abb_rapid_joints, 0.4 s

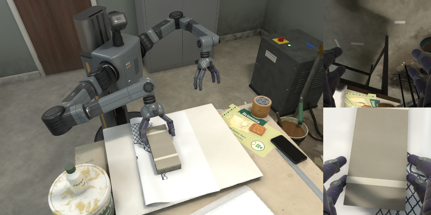R joints 110 86 -94 133 -108 99 -7, 487 -337 59, 38 -32 -87, -65 -76 0, 123, tips 22 -71 176, 22 71 176, -22 74 175, -22 -71 176. L joints 128 80 -124 118 -80 70 101, 536 232 21, 24 -24 -94, 44 89 -12, 140, tips 22 80 176, 22 -80 176, -22 -80 176, -22 80 176. Torso joints 371. Camera 925 -1021 967, -38 64 -66, 88 47 -5
T_ROB_R: MoveAbsJ [110.0,85.8,-94.1,132.9,-108.3,98.5,-6.8], vmax, fine, tool0;
T_ROB_R: g_MoveTo 122.6;
T_ROB_R: Set_thumb [22.1,-70.9,175.9];
T_ROB_R: Set_index [22.1,71.0,176.0];
T_ROB_R: Set_middle [-22.1,73.8,175.1];
T_ROB_R: Set_ring [-22.1,-70.7,175.9];
T_ROB_L: MoveAbsJ [127.7,79.6,-123.8,117.8,-79.6,70.3,100.6], vmax, fine, tool0;
T_ROB_L: g_MoveTo 140.2;
T_ROB_L: Set_thumb [22.1,79.8,176.3];
T_ROB_L: Set_index [22.1,-79.6,175.9];
T_ROB_L: Set_middle [-22.1,-79.6,175.9];
T_ROB_L: Set_ring [-22.1,80.1,176.1];
Set_torso [370.6];

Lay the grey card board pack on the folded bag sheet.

T_ROB_R: MoveAbsJ [110.5,85.6,-93.2,132.6,-107.4,99.3,-7.2], vmax, fine, tool0;
T_ROB_R: g_MoveTo 141.6;
T_ROB_R: Set_thumb [22.1,-80.9,176.9];
T_ROB_R: Set_index [22.1,85.0,176.0];
T_ROB_R: Set_middle [-22.1,87.4,175.2];
T_ROB_R: Set_ring [-22.1,-84.7,175.9];
T_ROB_L: g_MoveTo 140.8;
T_ROB_L: Set_index [22.1,-79.1,176.2];
T_ROB_L: Set_middle [-22.1,-79.2,176.2];
T_ROB_L: Set_ring [-22.1,79.9,176.1];
